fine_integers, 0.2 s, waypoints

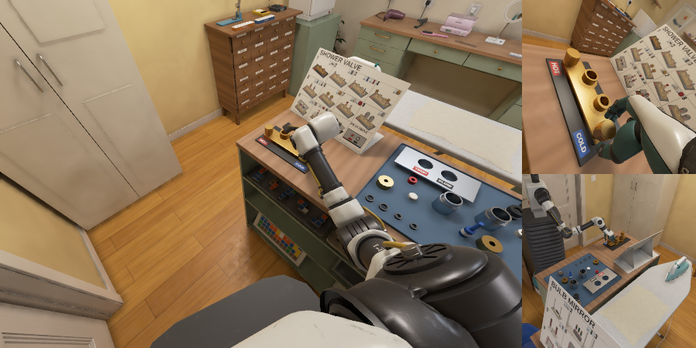R 519 -448 67, -1 -1 -100, 83 -55 0, 46, tips 15 16 124, 23 77 126, 6 78 126, -10 40 66, -21 39 60. Base. Head -25 50. Camera 65 -37 643, 57 -27 -77, -42 -91 0
51930,-44832,6736,27683,14811,-144,4616,1488,1633,12439,2332,7741,12560,614,7758,12574,-976,4024,6555,-2100,3897,5957,0,0,0,-4366,8733

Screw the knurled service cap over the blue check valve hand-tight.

51899,-44910,6749,23310,21098,-16,4631,1536,1622,12445,2331,7745,12558,615,7747,12574,-982,4011,6515,-2071,3896,5957,2,3,1,-4354,8731
